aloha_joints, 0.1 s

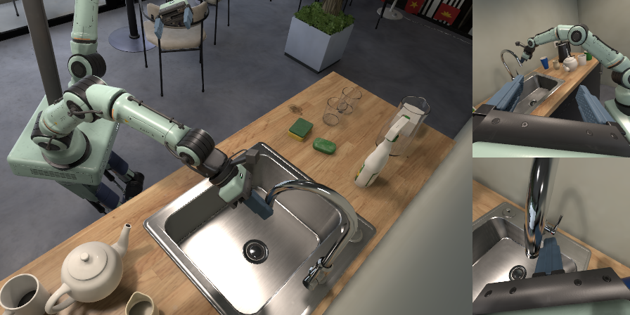R joints 0 25 -30 58 4 29 148, 579 -500 1145, 76 -34 -56, -16 -93 34, 0. L joints -16 -6 -21 102 61 89 50, 291 101 1254, 3 -99 -12, -90 2 -43, 94. Torso joints 306. Camera 445 -914 1800, 7 66 -75, 99 0 10
[-0.276, -0.110, -0.366, 1.788, 1.063, 1.549, 0.871, 1.00, -0.001, 0.434, -0.529, 1.015, 0.069, 0.500, 2.586, 0.00, 0.306]

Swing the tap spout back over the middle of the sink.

[-0.276, -0.113, -0.366, 1.791, 1.062, 1.548, 0.871, 1.00, -0.065, 0.515, -0.568, 0.901, 0.042, 0.597, 2.672, 0.00, 0.307]
